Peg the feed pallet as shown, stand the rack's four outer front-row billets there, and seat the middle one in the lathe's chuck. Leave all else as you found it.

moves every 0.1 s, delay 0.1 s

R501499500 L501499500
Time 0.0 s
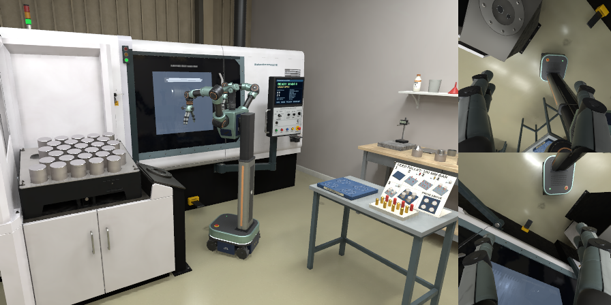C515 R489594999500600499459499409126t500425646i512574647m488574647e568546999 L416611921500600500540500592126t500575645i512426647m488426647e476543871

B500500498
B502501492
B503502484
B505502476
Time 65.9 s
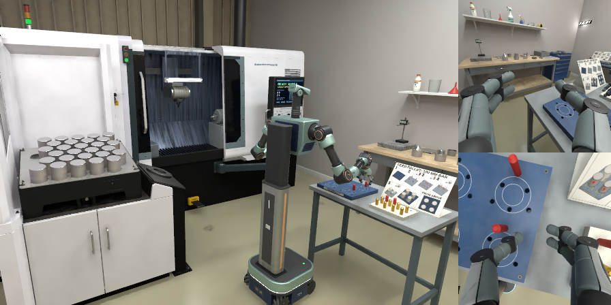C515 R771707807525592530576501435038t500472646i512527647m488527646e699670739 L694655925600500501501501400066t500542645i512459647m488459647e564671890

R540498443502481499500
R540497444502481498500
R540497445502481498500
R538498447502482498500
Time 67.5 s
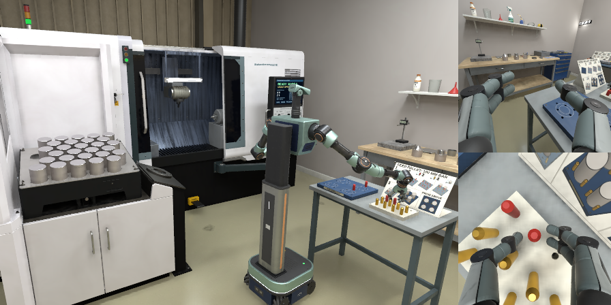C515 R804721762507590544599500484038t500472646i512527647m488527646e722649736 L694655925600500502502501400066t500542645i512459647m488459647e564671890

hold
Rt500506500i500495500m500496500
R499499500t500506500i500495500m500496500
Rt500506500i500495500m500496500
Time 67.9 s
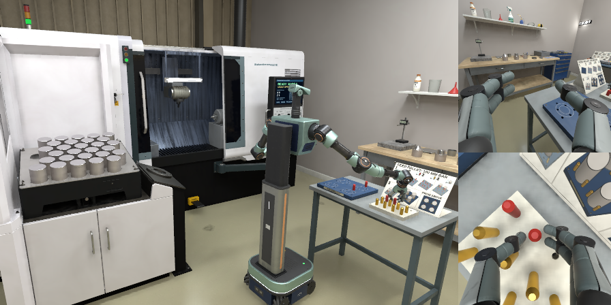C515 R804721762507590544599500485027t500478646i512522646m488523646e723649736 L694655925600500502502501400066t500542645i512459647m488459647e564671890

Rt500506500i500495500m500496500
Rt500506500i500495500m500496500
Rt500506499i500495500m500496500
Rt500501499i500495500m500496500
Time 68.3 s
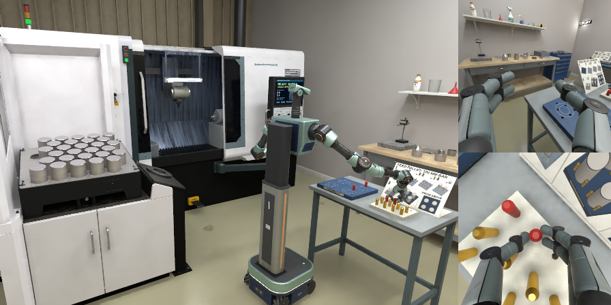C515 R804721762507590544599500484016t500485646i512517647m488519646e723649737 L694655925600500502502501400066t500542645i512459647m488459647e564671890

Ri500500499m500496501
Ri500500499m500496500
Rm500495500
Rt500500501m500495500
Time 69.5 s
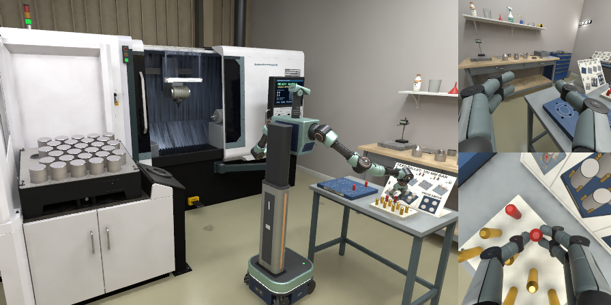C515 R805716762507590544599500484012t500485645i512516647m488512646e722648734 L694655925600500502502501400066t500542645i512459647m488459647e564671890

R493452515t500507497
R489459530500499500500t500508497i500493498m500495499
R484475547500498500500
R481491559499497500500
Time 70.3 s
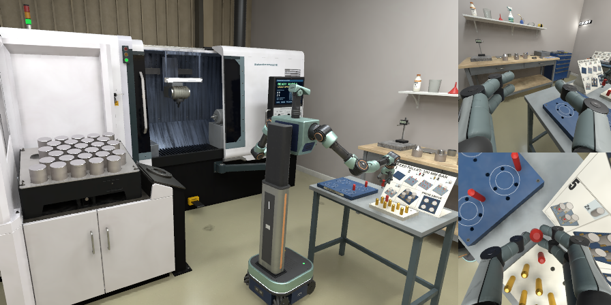C515 R795698793506591542599499488010t500486645i512516647m488511646e719654738 L694656925600500502502501400066t500542645i512459647m488459647e564671890

R478499565499497500500
R479499566499497500500
R479498566499497500500
R479498566
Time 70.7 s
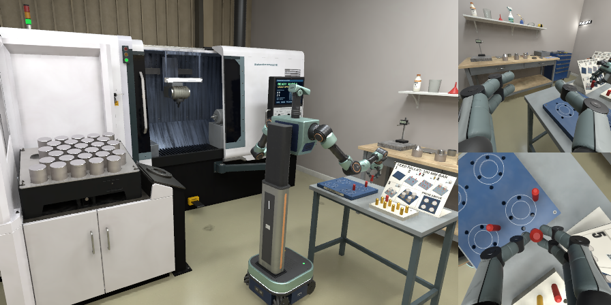C515 R785698824504591541600499493010t500486645i512516647m488511646e716662758 L693655925600500502502501400066t500542645i512459647m488459647e564671890

R480498566499498500500
R482499563499497500500
R482499565499497500500
R483499564499497500500
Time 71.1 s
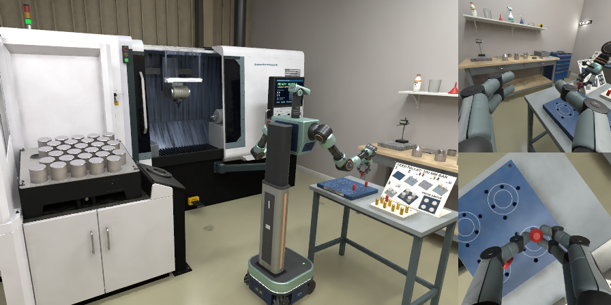C515 R778698851502592540600500497010t500486645i512516647m488511646e712663783 L693655925600500502502501400066t500542645i512459647m488459647e564671890

R481498564499497500500
R479500560
R481507552500498499500
R485516540500498499500
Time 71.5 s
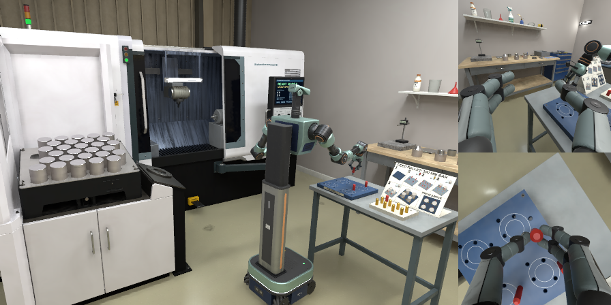C515 R770698877500592538600500500010t500486645i512516647m488511646e709655803 L693656925600500502502501400066t500542645i512459647m488459647e564671890

R491525522
R496530506
R500525497
R500517496
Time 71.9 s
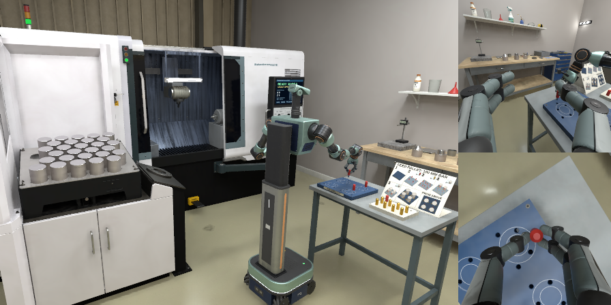C515 R767709885500593538600500502010t500486645i512516647m488511646e708650810 L693656925600500502502501400066t500542645i512459647m488459647e564671890

R500507498
hold
hold
hold
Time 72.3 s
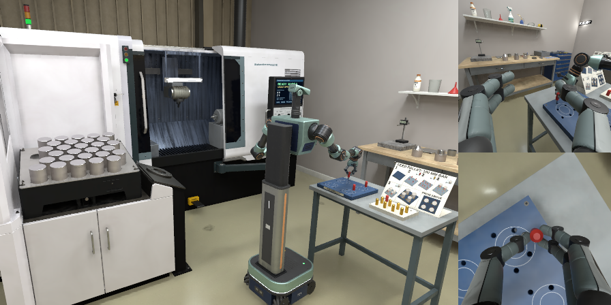C515 R767712885500592538600499502010t500486645i512516647m488511646e708650810 L693655925600500502502501400066t500542645i512459647m488459647e564671890

hold
Ri500492497m500496498
R500498497
hold
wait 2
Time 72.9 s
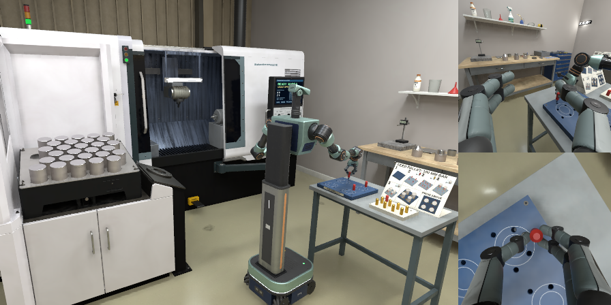C515 R767712885500592538600499502010t500486645i512516646m488511646e708650809 L693656925600500502502501400066t500542645i512459647m488459647e564671890

R499499499
R498501498499500498500
R498502498498500496500
R497503498497500496500
R498503499497500497500
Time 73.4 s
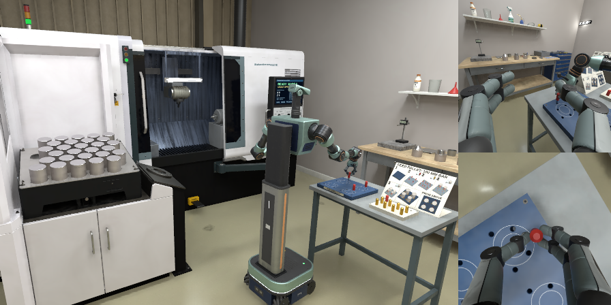C515 R767713885503593536600496502010t500486645i512516646m488511646e707651810 L693655925600500502502501400066t500542645i512459647m488459647e564671890

R498504499498500498500
R499504499
R499504498
R499504498
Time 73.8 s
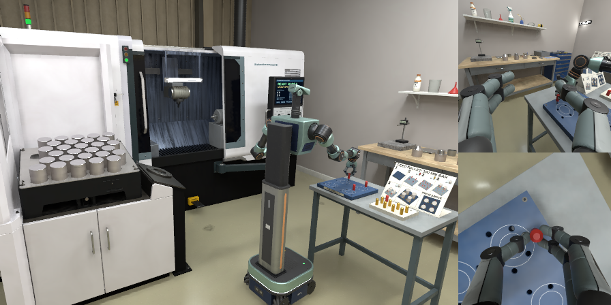C515 R767715885505594534600494502010t500486645i512516646m488511646e706651811 L693656925600500502502501400066t500542645i512459647m488459647e564671890

R500504498
R499504498
R500504498
R499505498
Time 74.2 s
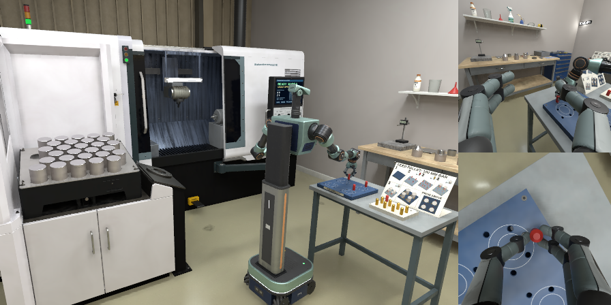C515 R767717885505594534600494502010t500486645i512516646m488511646e706651811 L693655925600500502502501400066t500542645i512459647m488459647e564671890

R500504499
R500504499
R500504498
R500503498
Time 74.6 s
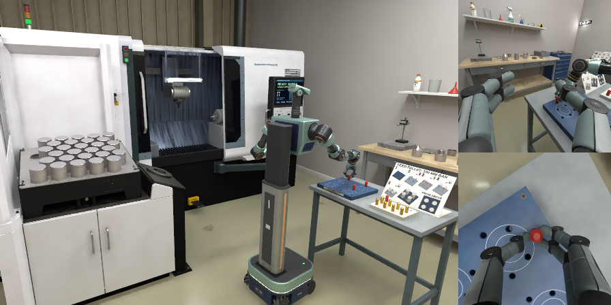C515 R767720885505594534600494502010t500486645i512516646m488511646e707650811 L693655925600500502502501400066t500542645i512459647m488459647e564671890

hold
R499499499
hold
R500499499
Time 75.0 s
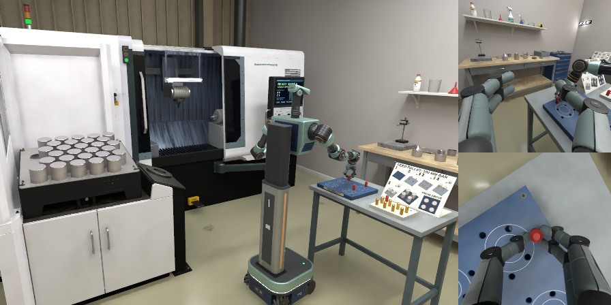C515 R767720884505594534600494502010t500486645i512516646m488511646e707650811 L693655925600500502502501400066t500542645i512459647m488459647e564671890

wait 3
Rt500505498i500494498m500498499
Rt500502499i500498499m500499500
Rt500499500i500501500m500501500
Rt500498500i500502500m500502500
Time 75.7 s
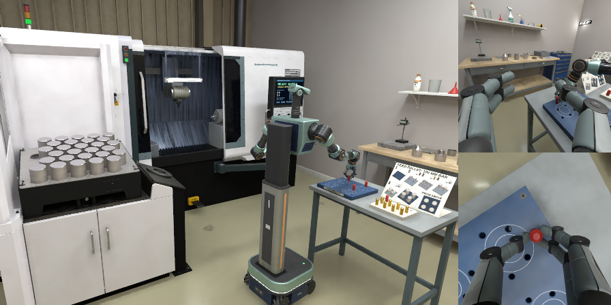C515 R767720884505594534600494502011t500485645i512516646m488511646e707650811 L693655925600500502502501400066t500542645i512459647m488459647e564671890

Rt500497500i500503500m500504500
Rt500496500i500504500m500505500
Rt500488500i500511500m500514500
Rt500490500i500508500
hold
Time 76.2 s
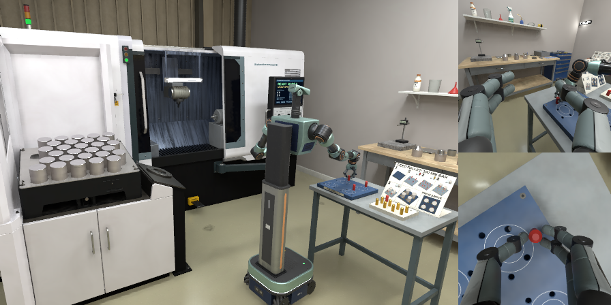C515 R767720885505594534600494502023t500480645i512521646m488517646e707650811 L693656925600500502502501400066t500542645i512459647m488459647e564671890

Rt500497500
hold
hold
R499497499
R499487499
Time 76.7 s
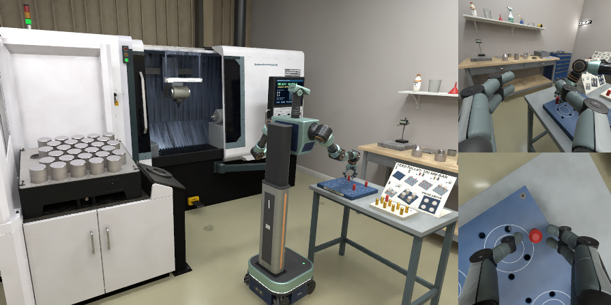C515 R767720885505594534600494502038t500472645i512527646m488527646e707650811 L693655925600500502502501400066t500542645i512459647m488459647e564671890

R499474497
R502466488501501500500
R505466475
R511477456501502501500
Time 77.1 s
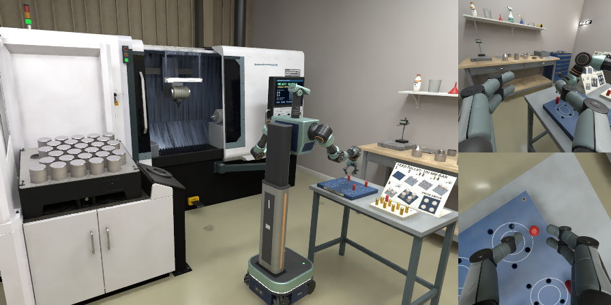C515 R768710882506594535600494501038t500472645i512527646m488527646e705653809 L693656926600500501501501400066t500542645i512459647m488459647e564671890

R516490440502503501500
R518500431502503501500
R518501430502503501500
R519500428502503501500
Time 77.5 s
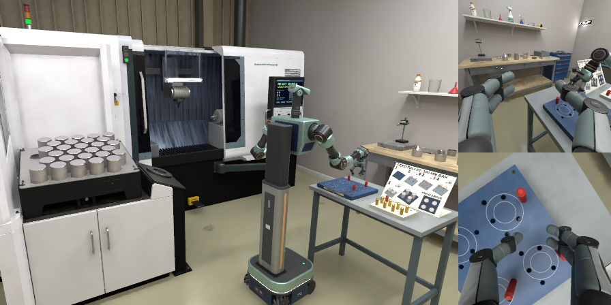C515 R774706859506593537600494497038t500472645i512527646m488527646e706663794 L693655925600500501501501400066t500542645i512459647m488459647e564671890

R518500429502503502500
R518500429502503501500
R517499430502503501500
R517499431502503501500
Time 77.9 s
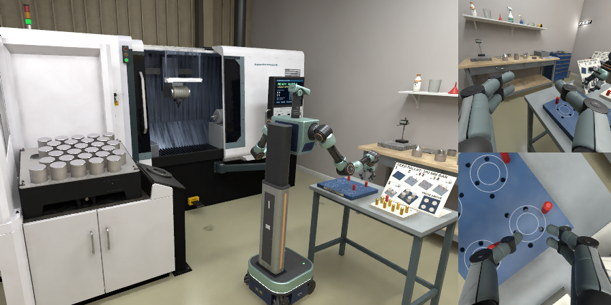C515 R781706830507592539600496493038t500472645i512527646m488527646e710667770 L693655925600500501501501400066t500542645i512459647m488459647e564671890

R517499431502503501500
R517499431502503501500
R517498432502503501500
R518497433502503501500
